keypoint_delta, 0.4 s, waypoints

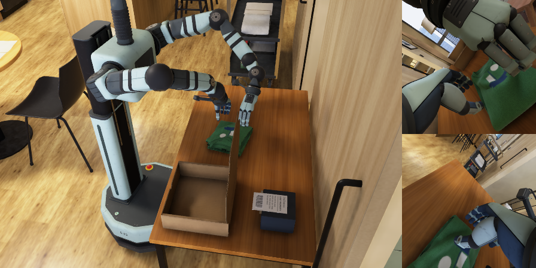R 47 978 1269, -3 100 -6, 39 6 92, 42, tips 12 12 105, 17 66 105, 3 67 105, -11 67 102. L 144 981 1228, -5 99 -11, 37 12 92, 42, tips 12 -12 104, 18 -66 105, 3 -67 105, -10 -67 102. Base. Camera 1869, -3 65 76, 100 4 0

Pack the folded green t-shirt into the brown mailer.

R526534560492490481488502471t500500500i500500501m500500500r500500500 L521533555496502487496496488t500499500m500500499r500499500 B500500500
